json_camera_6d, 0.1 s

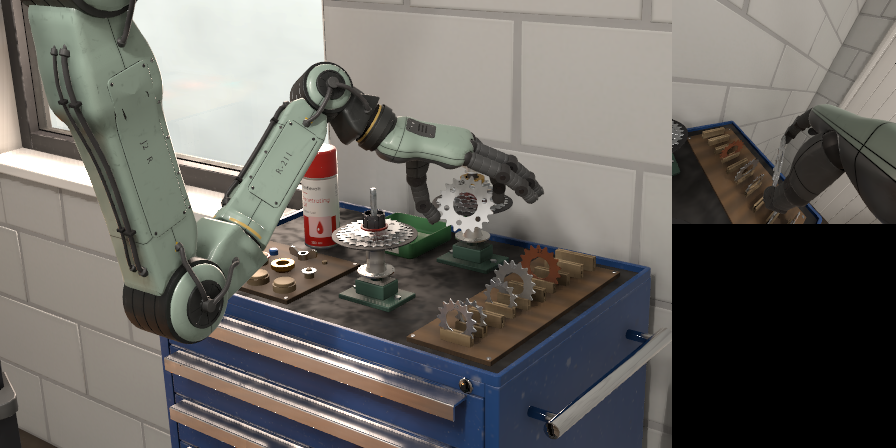R 179 -28 1516, 36 80 49, 92 -23 -30, 103, tips 19 11 149, 27 105 149, 5 161 140, -19 155 133. Base. Camera 656, -5 -94 -33
{"arm": {"position": [0.179, -0.028, 1.516], "rotation": [0.133, -0.558, 0.819, 0.925, -0.228, -0.305], "gripper": 0.103, "thumb": [0.019, 0.011, 0.149], "index": [0.027, 0.105, 0.149], "middle": [0.005, 0.161, 0.140], "ring": [-0.019, 0.155, 0.133]}, "base": [0.000, 0.000, 0.000]}

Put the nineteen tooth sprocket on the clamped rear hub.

{"arm": {"position": [0.171, -0.038, 1.518], "rotation": [0.039, -0.496, 0.867, 0.934, -0.290, -0.208], "gripper": 0.088, "thumb": [0.020, 0.016, 0.149], "index": [0.027, 0.101, 0.149], "middle": [0.005, 0.161, 0.140], "ring": [-0.020, 0.155, 0.133]}, "base": [0.000, 0.000, 0.000]}
